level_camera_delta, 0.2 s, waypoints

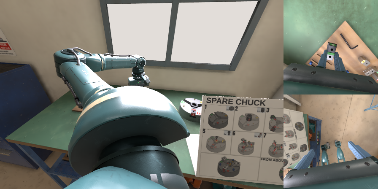R 452 156 -81, 0 100 0, 18 0 -98, 110. L -17 390 570, 1 100 1, -95 1 -32, 22. Base. Head 80 34. Camera 488, 0 56 83, 100 0 0

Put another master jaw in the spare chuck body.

R500500500 L516500503499450500491 B500500500 E500500
